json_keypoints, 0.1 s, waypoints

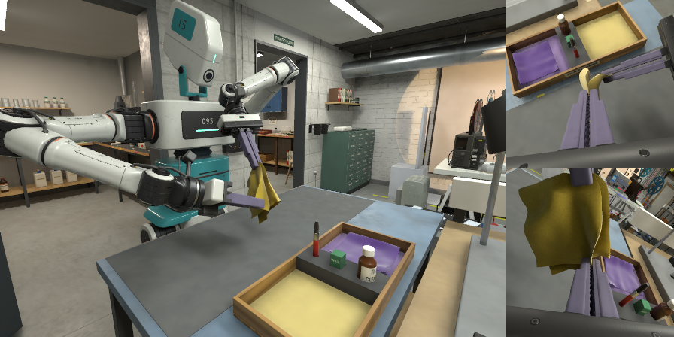R 483 -92 146, 23 92 -33, 92 -9 39, 2. L 423 -35 234, 61 -15 -78, -27 -96 -2, 3. Base. Camera 892 -532 364, -68 70 -20, 72 70 -1
{"right": {"points": [455.0, -202.1, 185.2, 472.4, -91.1, 141.8, 492.9, -93.2, 150.4]}, "left": {"points": [349.8, -16.4, 327.8, 419.6, -45.4, 234.0, 425.6, -23.7, 234.5]}, "base": [0.0, 0.0, 0.000]}

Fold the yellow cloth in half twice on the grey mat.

{"right": {"points": [456.2, -208.0, 219.8, 470.1, -100.8, 166.4, 491.7, -102.3, 174.0]}, "left": {"points": [350.3, -15.6, 340.7, 419.8, -46.0, 246.9, 426.4, -23.3, 247.4]}, "base": [0.3, -0.1, 0.000]}
